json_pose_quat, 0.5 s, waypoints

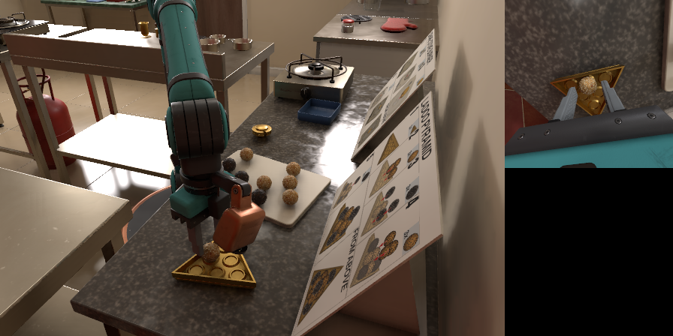R 622 -13 53, 0 0 -100, -59 81 0, 45. Camera 1147 -57 528, -82 20 -53, 25 97 -2
{"arm": {"position": [0.622, -0.013, 0.053], "rotation": [0.001, 0.309, -0.951, -0.002], "gripper": 0.045}}

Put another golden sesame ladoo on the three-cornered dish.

{"arm": {"position": [0.622, -0.012, 0.071]}}
